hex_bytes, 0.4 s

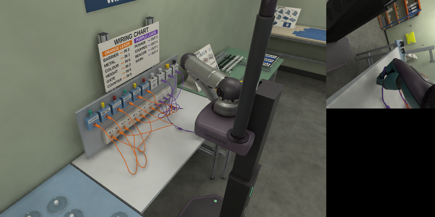R 233 1034 1174, -46 88 7, -22 -3 -98, 0, tips 14 43 125, 17 52 126, 6 45 62, -10 43 56, -22 42 51. Base. Camera 1055, 0 58 82, 100 0 0

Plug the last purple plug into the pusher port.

7689AF8778887EE858FEF800800800800800800800800800800800800800800800800800800
